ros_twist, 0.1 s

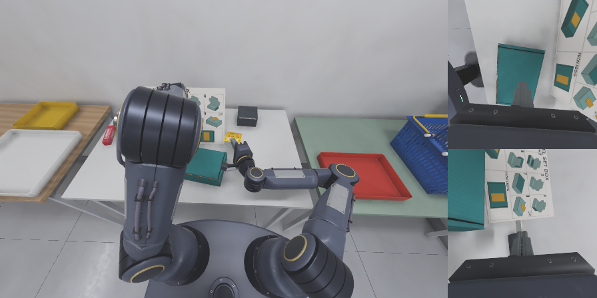R 497 10 160, 90 38 -20, 22 -2 98, 0. L 448 201 197, 0 0 -100, 100 -6 0, 0. Base. Camera 46 7 710, 59 6 -80, 10 -99 0

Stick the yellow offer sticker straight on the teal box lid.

right_twist: {linear: {x: -0.050, y: 0.179, z: 0.007}, angular: {x: 0.01, y: -0.04, z: -0.06}}
right_gripper: {position: 0.000}
left_twist: {linear: {x: 0.001, y: 0.003, z: -0.001}, angular: {x: 0.00, y: 0.00, z: 0.00}}
left_gripper: {position: 0.000}
cmd_vel: {linear: {x: 0.000, y: 0.000}, angular: {z: 0.00}}
